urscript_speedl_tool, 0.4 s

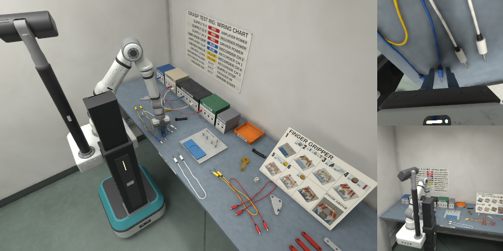R -163 1000 987, 13 94 -31, 93 0 38, 28. Base. Camera 1015, 0 68 73, 100 -1 0

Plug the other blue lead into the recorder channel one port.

speedl(in_tool([0.002, 0.000, 0.005, 0.00, 0.00, 0.00]), a=5)
rq_move(254)
set_base([0.000, 0.000, 0.000])
